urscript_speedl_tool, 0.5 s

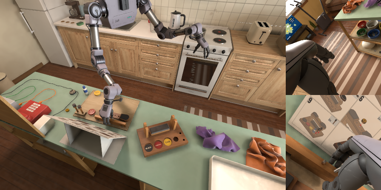R -252 851 566, 0 100 0, -30 0 -95, 38, tips 15 20 124, 23 73 126, 5 74 126, -11 40 66, -27 38 59. L 501 636 1110, 0 100 0, -68 0 74, 96, tips 15 12 123, 26 -105 124, 5 -106 125, -16 -106 122, -40 -102 103. Base. Camera 892, -1 72 69, 100 1 0

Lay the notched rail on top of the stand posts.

speedl(in_tool([0.000, 0.000, 0.000, 0.00, 0.00, 0.00]), a=5) # right
rq_move(203) # right
set_thumb([0.000, 0.016, -0.001]) # right
set_index([-0.003, -0.022, -0.002]) # right
set_middle([0.000, -0.023, 0.000]) # right
set_ring([0.000, 0.000, 0.000]) # right
set_little([0.000, 0.000, 0.000]) # right
speedl(in_tool([0.000, 0.000, 0.000, 0.00, 0.00, 0.00]), a=5) # left
rq_move(0) # left
set_thumb([0.000, 0.000, 0.000]) # left
set_index([0.000, 0.000, 0.000]) # left
set_middle([0.000, 0.000, 0.000]) # left
set_ring([0.000, 0.000, 0.000]) # left
set_little([0.000, 0.000, 0.000]) # left
set_base([0.000, 0.000, 0.000])
